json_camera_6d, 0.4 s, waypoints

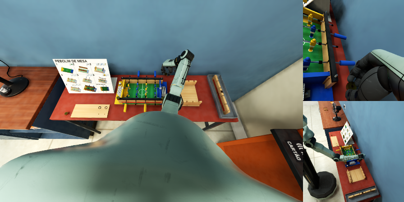R 134 -247 909, 1 46 89, -75 -58 31, 16, tips 19 39 148, 31 74 149, 8 75 150, -14 51 67. Base. Head 10 62. Camera 807, 0 -47 -88
{"arm": {"position": [0.134, -0.247, 0.909], "rotation": [-0.656, 0.671, -0.346, -0.755, -0.579, 0.308], "gripper": 0.016, "thumb": [0.019, 0.039, 0.148], "index": [0.031, 0.074, 0.149], "middle": [0.008, 0.075, 0.150], "ring": [-0.014, 0.051, 0.067]}, "base": [0.000, 0.000, 0.000], "head": [0.173, 1.083]}

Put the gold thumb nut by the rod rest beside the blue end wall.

{"arm": {"position": [0.122, -0.245, 0.896], "rotation": [-0.405, 0.809, -0.427, -0.914, -0.357, 0.192], "gripper": 0.002, "thumb": [0.019, 0.051, 0.145], "index": [0.030, 0.069, 0.148], "middle": [0.008, 0.068, 0.147], "ring": [-0.014, 0.051, 0.067]}, "base": [0.000, 0.000, 0.000], "head": [0.174, 1.083]}
